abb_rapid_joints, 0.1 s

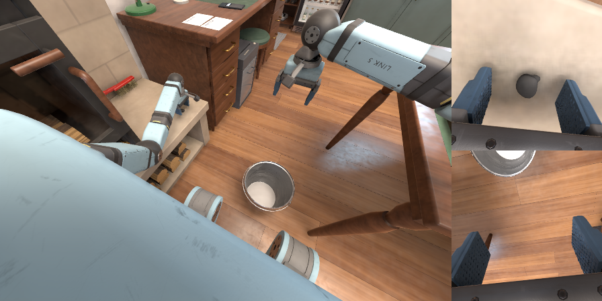R joints 86 9 -85 82 -95 94 -108, 608 42 745, 0 0 -100, 0 100 0, 94. L joints 28 20 15 66 6 -97 73, 620 590 448, 0 7 -100, -100 -9 0, 74. Torso joints 5. Camera 129 33 1061, 48 26 -84, 47 -88 0
T_ROB_R: MoveAbsJ [85.8,9.1,-84.8,81.7,-94.7,93.9,-107.8], vmax, fine, tool0;
T_ROB_R: g_MoveTo 94.0;
T_ROB_L: MoveAbsJ [27.7,19.7,14.8,66.4,6.1,-97.3,73.5], vmax, fine, tool0;
T_ROB_L: g_MoveTo 73.7;
Set_torso [4.8];

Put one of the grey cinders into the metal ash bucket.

T_ROB_L: MoveAbsJ [27.2,19.9,15.2,64.9,6.3,-95.2,73.0], vmax, fine, tool0;
T_ROB_L: g_MoveTo 58.0;
